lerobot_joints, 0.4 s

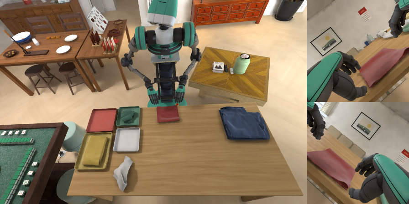R joints -2 39 -35 117 -35 -28 66, 465 -101 60, 58 19 -79, 75 24 61, 44, tips 15 17 124, 21 76 125, 4 76 125, -12 77 122, -27 79 109. L joints -12 21 -23 118 -21 -23 34, 459 82 60, 58 -18 -79, -76 23 -61, 44, tips 15 -17 124, 21 -76 125, 4 -76 125, -12 -77 121, -28 -78 109. Torso joints 290. Base. Camera 1276 -26 1108, -61 -8 -79, -1 100 -9
{"right_j1.pos": -1.7, "right_j2.pos": 39.2, "right_j3.pos": -35.1, "right_j4.pos": 117.1, "right_j5.pos": -35.1, "right_j6.pos": -27.5, "right_j7.pos": 66.1, "right_grip.pos": 46, "right_thumb_x.pos": 14.7, "right_thumb_y.pos": 17.2, "right_thumb_z.pos": 124.3, "right_index_x.pos": 20.7, "right_index_y.pos": 76.2, "right_index_z.pos": 125.4, "right_middle_x.pos": 4.0, "right_middle_y.pos": 76.4, "right_middle_z.pos": 125.5, "right_ring_x.pos": -12.2, "right_ring_y.pos": 76.9, "right_ring_z.pos": 121.7, "right_little_x.pos": -27.2, "right_little_y.pos": 78.6, "right_little_z.pos": 109.0, "left_j1.pos": -11.6, "left_j2.pos": 21.0, "left_j3.pos": -23.4, "left_j4.pos": 117.5, "left_j5.pos": -20.7, "left_j6.pos": -22.8, "left_j7.pos": 34.1, "left_grip.pos": 46, "left_thumb_x.pos": 15.0, "left_thumb_y.pos": -17.4, "left_thumb_z.pos": 124.4, "left_index_x.pos": 21.0, "left_index_y.pos": -76.5, "left_index_z.pos": 125.1, "left_middle_x.pos": 3.8, "left_middle_y.pos": -76.1, "left_middle_z.pos": 125.2, "left_ring_x.pos": -12.4, "left_ring_y.pos": -76.5, "left_ring_z.pos": 121.3, "left_little_x.pos": -27.9, "left_little_y.pos": -78.3, "left_little_z.pos": 109.2, "t1.pos": 290.2, "forward.pos": 0.0, "left.pos": 0.0, "turn_left.pos": 0.0}

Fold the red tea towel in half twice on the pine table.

{"right_j1.pos": 22.8, "right_j2.pos": 40.7, "right_j3.pos": -48.3, "right_j4.pos": 113.1, "right_j5.pos": -0.4, "right_j6.pos": -47.2, "right_j7.pos": 49.7, "right_grip.pos": 46, "right_thumb_x.pos": 14.7, "right_thumb_y.pos": 17.0, "right_thumb_z.pos": 124.3, "right_index_x.pos": 20.7, "right_index_y.pos": 76.3, "right_index_z.pos": 125.3, "right_middle_x.pos": 4.1, "right_middle_y.pos": 76.7, "right_middle_z.pos": 125.5, "right_ring_x.pos": -12.2, "right_ring_y.pos": 76.9, "right_ring_z.pos": 121.7, "right_little_x.pos": -27.3, "right_little_y.pos": 78.7, "right_little_z.pos": 109.0, "left_j1.pos": 9.0, "left_j2.pos": 23.3, "left_j3.pos": -31.8, "left_j4.pos": 113.2, "left_j5.pos": -1.2, "left_j6.pos": -49.7, "left_j7.pos": 28.0, "left_grip.pos": 46, "left_thumb_x.pos": 15.1, "left_thumb_y.pos": -17.7, "left_thumb_z.pos": 124.4, "left_index_x.pos": 21.0, "left_index_y.pos": -76.5, "left_index_z.pos": 125.0, "left_middle_x.pos": 3.8, "left_middle_y.pos": -76.2, "left_middle_z.pos": 125.2, "left_ring_x.pos": -12.4, "left_ring_y.pos": -76.6, "left_ring_z.pos": 121.3, "left_little_x.pos": -27.8, "left_little_y.pos": -78.5, "left_little_z.pos": 109.2, "t1.pos": 289.7, "forward.pos": -0.1, "left.pos": 0.1, "turn_left.pos": 0.0}
